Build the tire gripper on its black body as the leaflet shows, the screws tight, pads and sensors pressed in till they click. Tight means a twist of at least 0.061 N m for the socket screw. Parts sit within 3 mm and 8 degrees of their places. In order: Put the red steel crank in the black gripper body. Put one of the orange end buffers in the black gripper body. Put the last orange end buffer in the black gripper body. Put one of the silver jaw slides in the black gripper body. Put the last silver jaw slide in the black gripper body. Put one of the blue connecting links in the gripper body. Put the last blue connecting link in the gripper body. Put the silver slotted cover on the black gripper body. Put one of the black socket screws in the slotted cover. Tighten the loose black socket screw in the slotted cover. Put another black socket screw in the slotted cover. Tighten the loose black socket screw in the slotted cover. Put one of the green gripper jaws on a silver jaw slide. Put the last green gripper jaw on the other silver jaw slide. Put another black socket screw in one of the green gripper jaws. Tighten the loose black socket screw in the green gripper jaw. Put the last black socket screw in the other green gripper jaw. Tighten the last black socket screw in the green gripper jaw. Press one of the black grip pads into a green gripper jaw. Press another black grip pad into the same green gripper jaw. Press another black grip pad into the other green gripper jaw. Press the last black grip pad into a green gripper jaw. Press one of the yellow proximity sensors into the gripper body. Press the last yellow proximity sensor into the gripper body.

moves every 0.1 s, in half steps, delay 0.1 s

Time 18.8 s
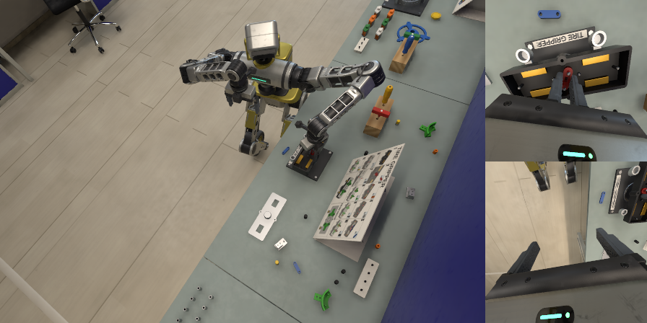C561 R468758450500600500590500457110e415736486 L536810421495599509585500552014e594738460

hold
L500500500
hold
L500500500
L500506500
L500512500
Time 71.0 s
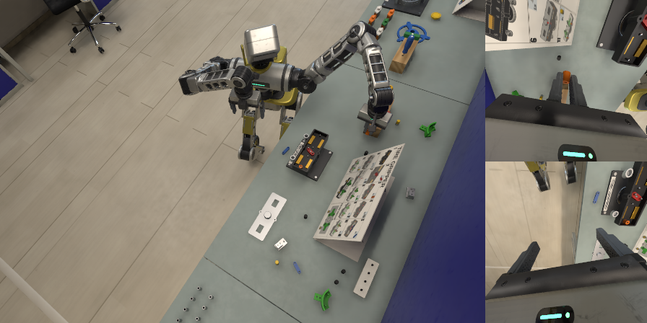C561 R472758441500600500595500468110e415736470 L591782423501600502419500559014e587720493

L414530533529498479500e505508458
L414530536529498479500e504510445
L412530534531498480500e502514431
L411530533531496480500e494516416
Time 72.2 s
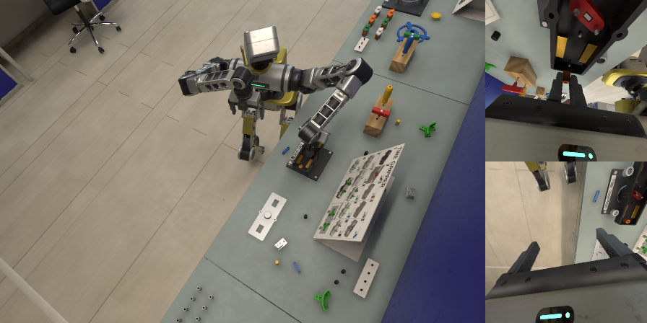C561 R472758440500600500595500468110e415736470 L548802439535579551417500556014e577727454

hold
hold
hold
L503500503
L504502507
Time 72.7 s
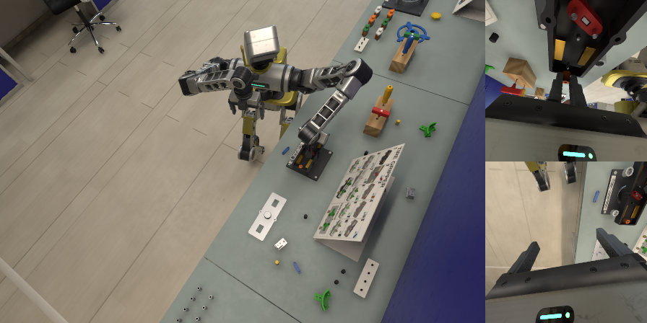C561 R472758440500600500595500468110e415736470 L548802439534579551417500556014e578727454

L504504507
L500506503
hold
L500502500
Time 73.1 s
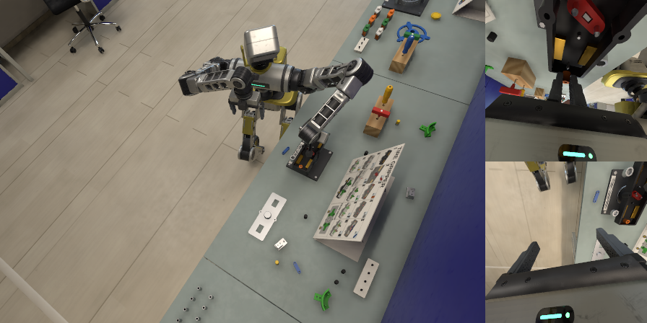C561 R472758440500600500595500468110e415736470 L548803440534579551417500556014e578728454

L500502500
L500506500
L500508500
L500508500
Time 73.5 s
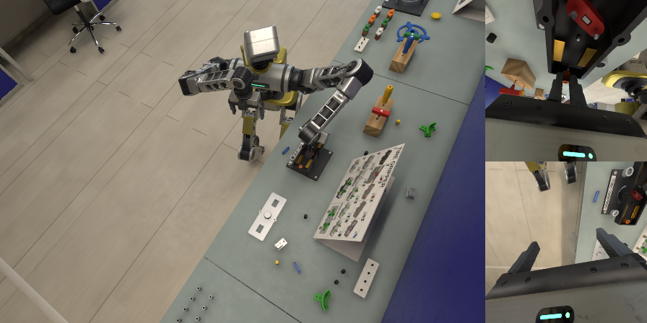C561 R472758440500600500595500468110e415736470 L549804440534579551417500556014e578728454

hold
hold
hold
L500508500e506508495
L500518500e510518488
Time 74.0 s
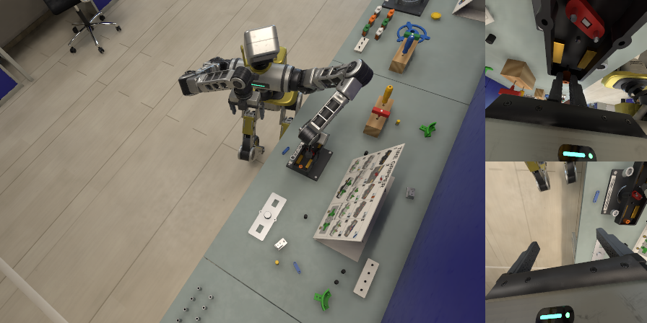C561 R472758441500600500595500468110e415736470 L548805440534579551417500556014e578729453

L500524500e511522485
L500522500e509520489
L501514499e505512493
hold
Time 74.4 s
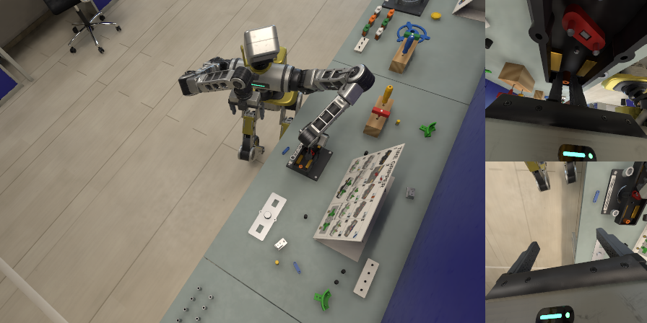C561 R472758441500600500595500468110e415736470 L549809440535579551417500556014e580732451

hold
hold
L500504500500500500515
L500504500500500500508
hold
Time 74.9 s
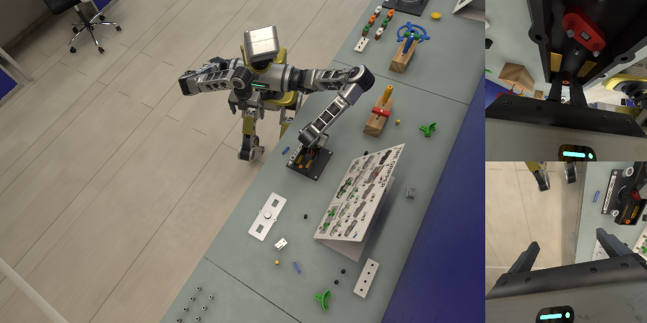C561 R472758441500600500595500468110e415736470 L548809440535578551417500556024e580732451

hold
hold
hold
L501486499
L501472499
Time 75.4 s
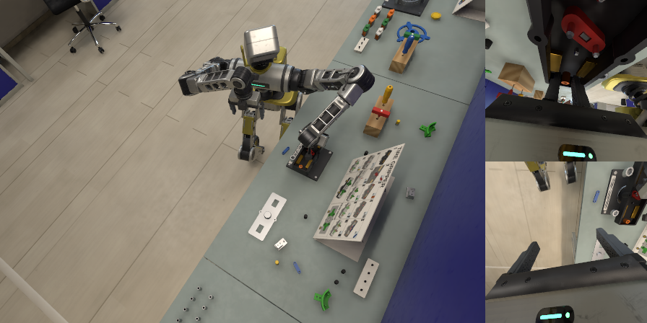C561 R472758441500600500595500468110e415736470 L549809440535579551417500556022e580732451

L500464500
L504464502499496501520
L531460507499474501500
L560460513500452500500e559508565
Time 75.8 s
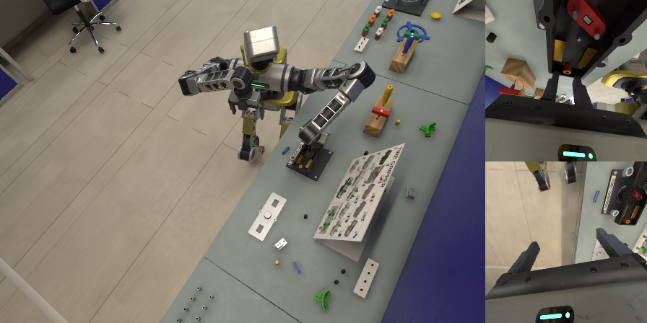C561 R472758440500600500595500468110e415736470 L550802440532579552415500553042e584731457

L577470516500438500500e547492581
L583480516497432500500e535486585
L584484515497430500500e533496584
L587486512499432499500e528504575
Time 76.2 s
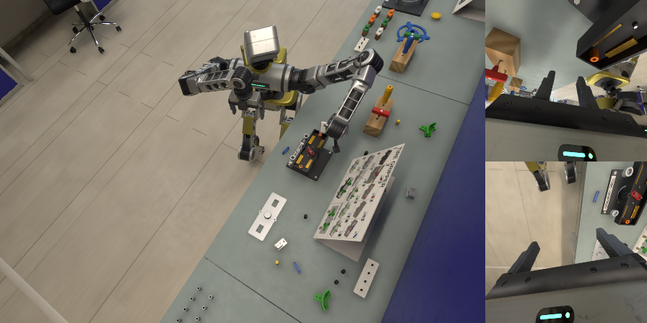C561 R472758441500600500595500468110e415736470 L566796443505580560400499510042e594730475

L587486512499432499500e517500566
L586486511499430499500
L587486509499430499500
L589488508500430497500
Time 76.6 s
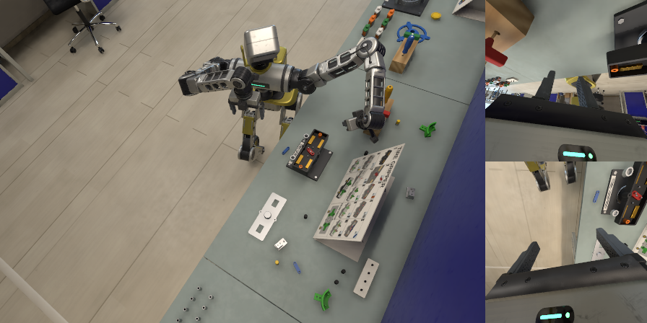C561 R472758441500600500595500468110e415736470 L584793446475581554409499460042e597731487

L591488501499430496500
L589490494499432496500
L589494481499432496500
L588496468499430499500
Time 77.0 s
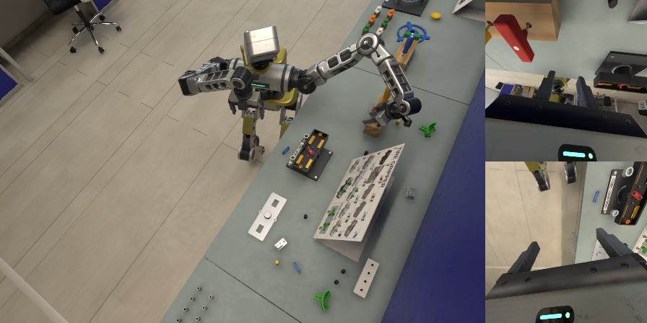C561 R472758441500600500595500468110e415736470 L603791445453581534440499420042e599732490

L584500453499430499500
L580504440500432497500
L572508428500432497500
L569510421500430497500
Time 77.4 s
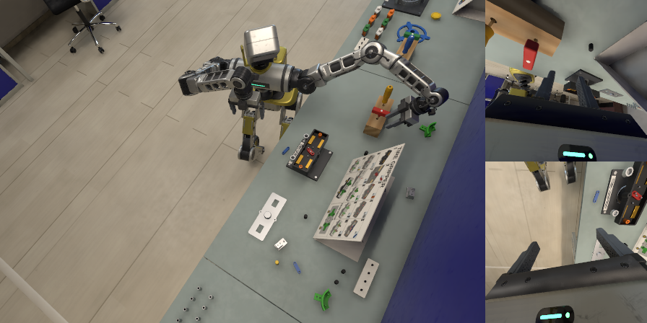C561 R472758441500600500595500468110e415736470 L620791434443582507488500401042e603740482

L566510415500430497500
L565512414500430497500
L559516411500430497500
L554518407500430497500
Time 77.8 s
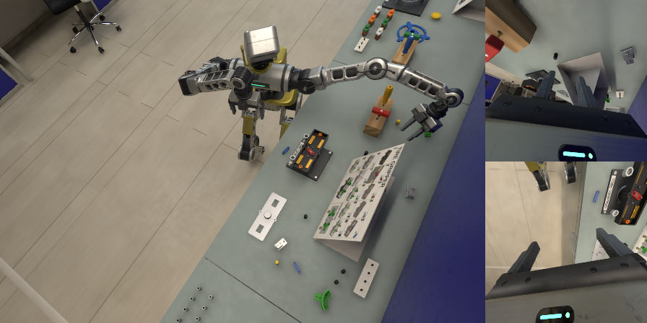C561 R472758440500600500595500468110e415736470 L634793417448583479538500408042e605751471

L544526406500430497500
L533532402500430497500
L516536402500430497500
L501542404501432499500
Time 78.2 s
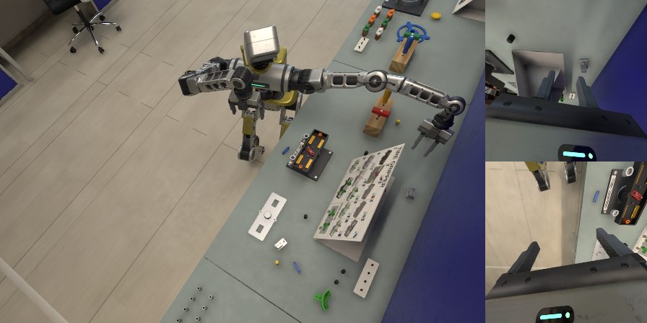C561 R472758441500600500595500468110e415736470 L642799397466584458579500438042e604753465

L486546407500452500500
L474550407499474499500
L471552418
L473546432
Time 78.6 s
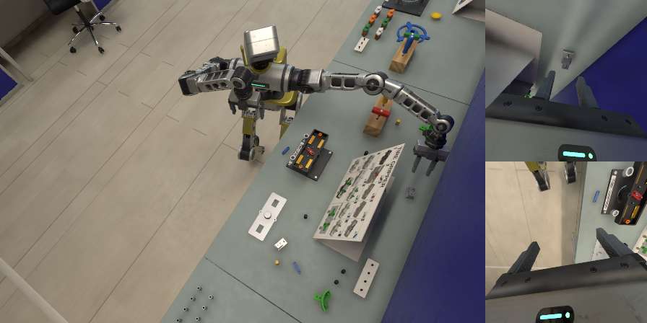C561 R472758440500600500595500468110e415736470 L639809378481585451593500464042e600756456

L479538451
L487534468
L494522481
hold
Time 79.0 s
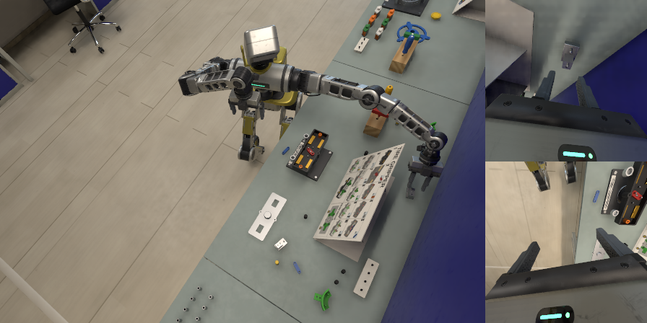C561 R472758440500600500595500468110e415736470 L636817370481585450594500465042e597763449

L497502497
hold
hold
L500502500
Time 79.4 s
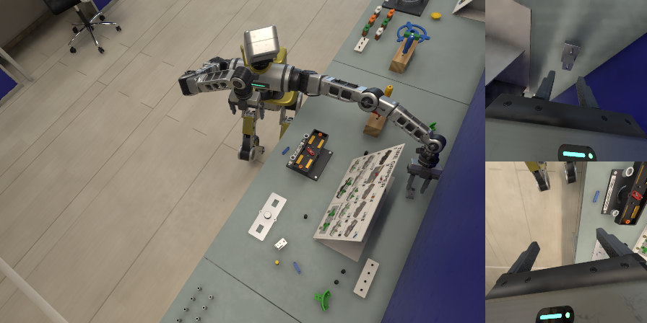C561 R472758441500600500595500468110e415736470 L636817369481585450593500465042e597763449

L499514501
L500528503
L500536503501500501500
L500534503
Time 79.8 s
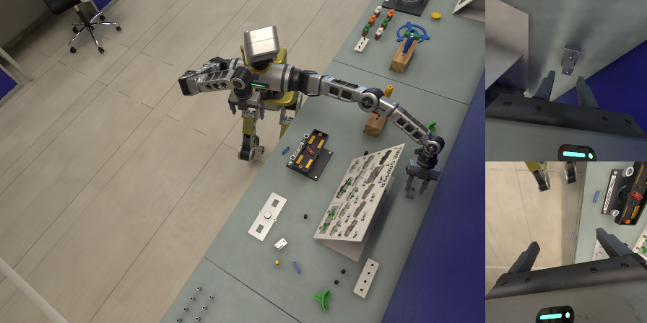C561 R472758441500600500595500468110e415736470 L635822369481585450593500465042e597765449

L499526501
L499518501
hold
hold
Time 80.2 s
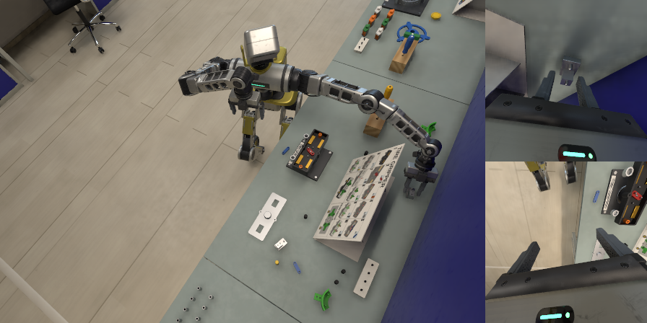C561 R472758440500600500595500468110e415736470 L635826370481585451594500465042e598766449

L500500500
L500500500500500500460
L500500500500500500460
L500500500500500500476
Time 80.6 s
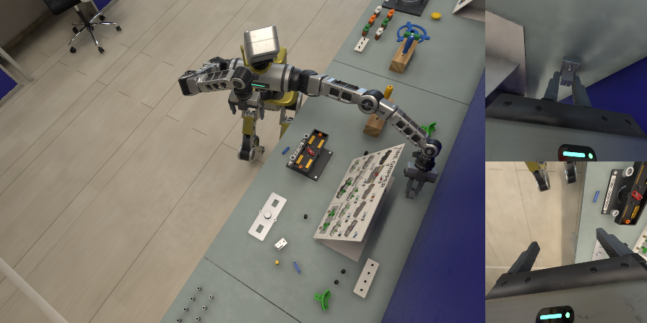C561 R472758441500600500595500468110e415736470 L635826370481585450594500465019e598766449

hold
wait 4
L500484500
L501468501
L505450514
